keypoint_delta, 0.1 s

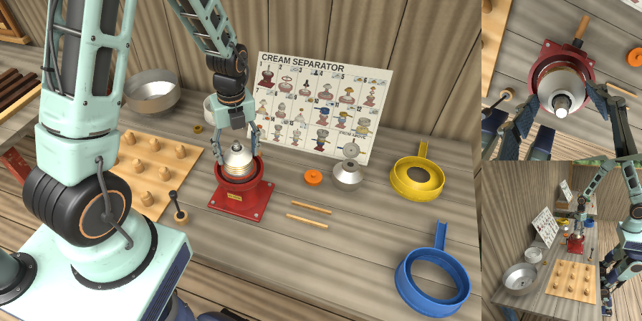R -51 631 611, 0 100 0, 96 0 29, 84. Base. Camera 815, -5 73 68, 100 7 0

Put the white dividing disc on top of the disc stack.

R500500500493500498507500502 B500500500
